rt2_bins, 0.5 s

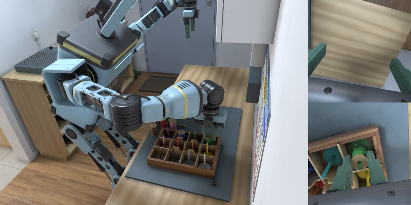R 595 -186 68, 1 0 -100, 100 -5 1, 25. L 400 344 308, 0 0 -100, 0 100 0, 110. Base. Camera 700 -957 751, -33 77 -55, 94 33 -9

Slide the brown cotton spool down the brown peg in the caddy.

0 128 128 132 127 130 128 171 128 128 128 128 128 128 0 128 128 128
